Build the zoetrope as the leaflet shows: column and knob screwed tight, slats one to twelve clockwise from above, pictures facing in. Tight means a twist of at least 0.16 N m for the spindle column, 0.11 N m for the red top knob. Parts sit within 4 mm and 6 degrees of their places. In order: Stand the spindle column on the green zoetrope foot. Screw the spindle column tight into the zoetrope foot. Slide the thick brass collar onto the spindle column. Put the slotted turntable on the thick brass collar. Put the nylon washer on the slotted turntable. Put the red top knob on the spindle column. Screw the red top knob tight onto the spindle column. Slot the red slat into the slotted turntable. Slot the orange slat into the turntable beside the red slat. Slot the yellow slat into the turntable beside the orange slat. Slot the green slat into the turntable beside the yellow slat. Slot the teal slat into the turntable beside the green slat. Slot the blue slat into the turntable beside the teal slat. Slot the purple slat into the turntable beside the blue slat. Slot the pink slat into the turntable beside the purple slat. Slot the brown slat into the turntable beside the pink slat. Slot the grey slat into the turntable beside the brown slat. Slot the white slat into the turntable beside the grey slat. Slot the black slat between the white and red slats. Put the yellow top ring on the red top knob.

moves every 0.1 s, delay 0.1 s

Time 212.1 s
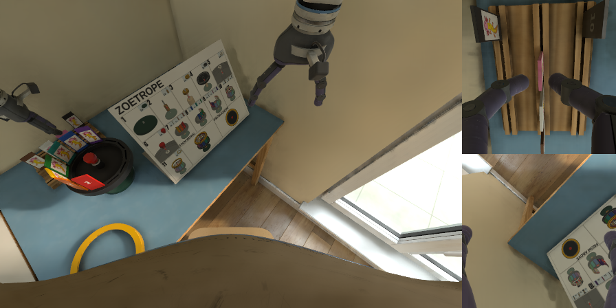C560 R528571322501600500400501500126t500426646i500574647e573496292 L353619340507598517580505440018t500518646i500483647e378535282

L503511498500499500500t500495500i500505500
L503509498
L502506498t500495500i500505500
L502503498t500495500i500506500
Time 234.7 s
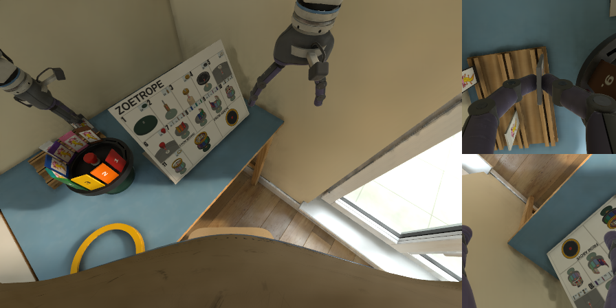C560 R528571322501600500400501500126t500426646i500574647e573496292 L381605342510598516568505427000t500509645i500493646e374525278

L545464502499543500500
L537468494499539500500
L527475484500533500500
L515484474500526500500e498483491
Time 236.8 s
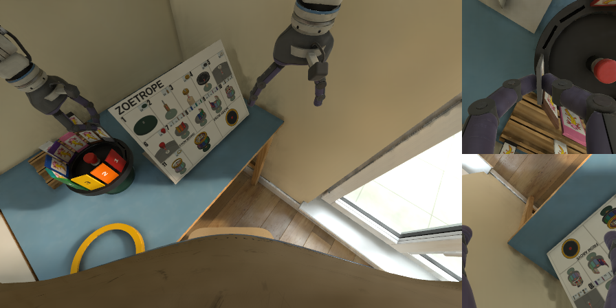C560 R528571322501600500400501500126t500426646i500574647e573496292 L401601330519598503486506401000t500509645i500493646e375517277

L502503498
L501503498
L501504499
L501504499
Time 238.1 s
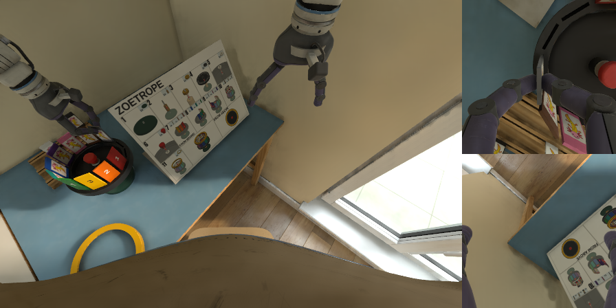C560 R528571322501600500400501500126t500426646i500574647e573496292 L398605330519598506499506400000t500509645i500493646e373520275

L490499497500483500500
L490499495500483500500
L490499494500484500500t500492496i500513494
L491498495500485500500t500497499i500504498
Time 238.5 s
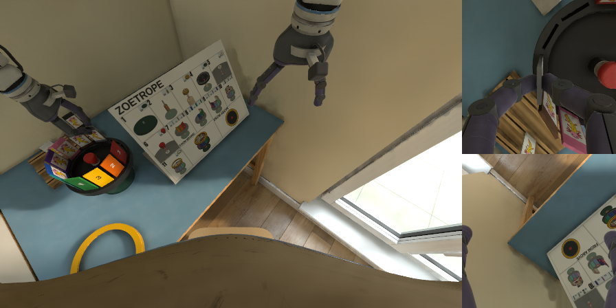C560 R528571322501600500400501500126t500426646i500574647e573496292 L393605330517598510524506403000t500509645i500493646e370522272

L493498496500488500500t500501500i500499500
L497499497500493500500t500503500i500497500
L500499498t500505500i500496500
Lt500509500i500491500
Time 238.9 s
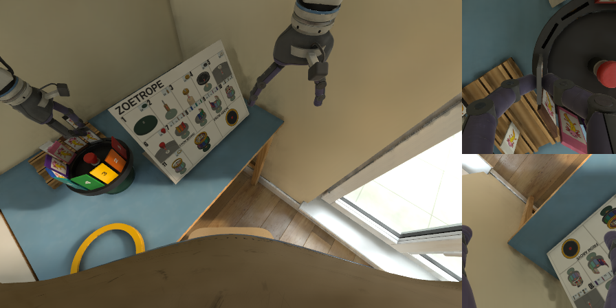C560 R528571322501600500400501500126t500426646i500574647e573496293 L390605328515598513540506408003t500511646i500491647e368523269

Lt500505500
Li500495500
L501498499
L501494499
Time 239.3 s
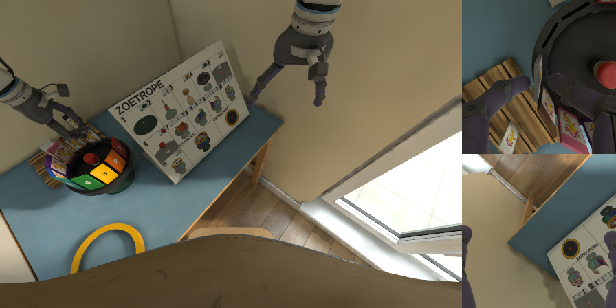C560 R528571322501600500400501500126t500426646i500574647e573496292 L390605328515598513540506409017t500517646i500483647e368523269

L500483499
L498473499
L494468498500498500500e502487498
L486473498501495499500e500488495
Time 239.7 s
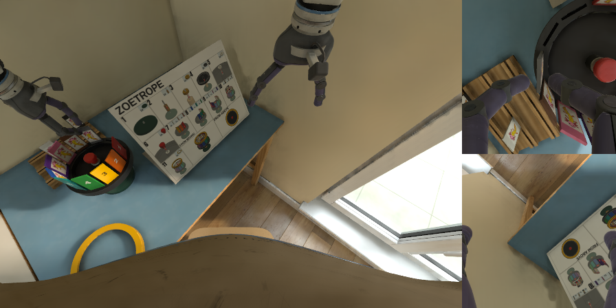C560 R528571322501600500400501500126t500426646i500574647e573496292 L389599328515598513540506409017t500517646i500483646e368521268

L475489498501491498500
L465507498501488496500
L457522498502485496500
L452530498503483496500
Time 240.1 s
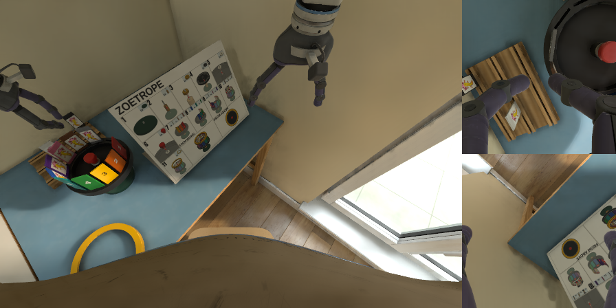C560 R528571322500600500400500500126t500426646i500574647e573496293 L379595328517597516551505414017t500517646i500483646e365520264

L450534498503483496500
L451533499504484497500
L455530498504485498500
L462525498504487498500
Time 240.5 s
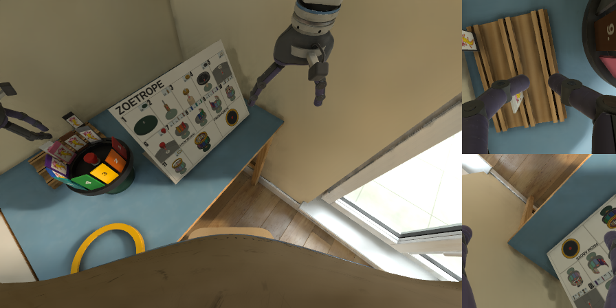C560 R529571322500600500400500500126t500426646i500574647e574496293 L359609328519595524570504429017t500517646i500483646e363528261

L472518498503490499500
L482511499502494500500
L492504500501497500500
hold
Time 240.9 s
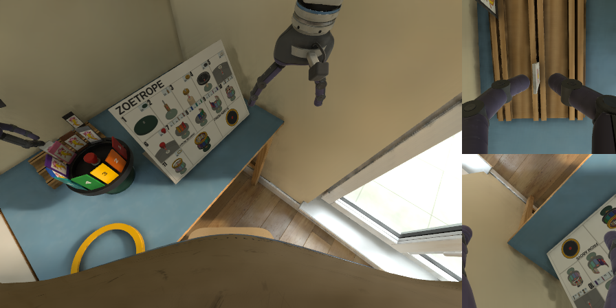C560 R529571322501600500400501500126t500426646i500574647e574496293 L346617328518594530580504440017t500517646i500483646e364533263

hold
L502498498
hold
L502500499
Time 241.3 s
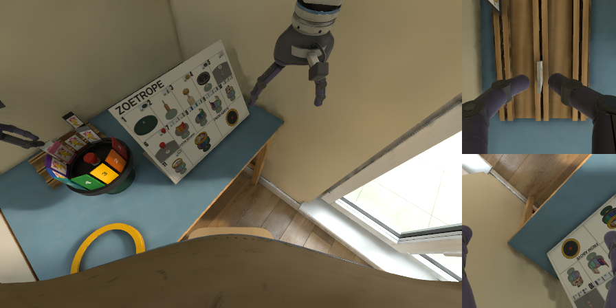C560 R529571322501600500400501500126t500426646i500574647e574496293 L345618328517594530580504441017t500517646i500483646e364534263

L501506501501499500500
L501511501
L501512500
L501510499t500496500i500505500
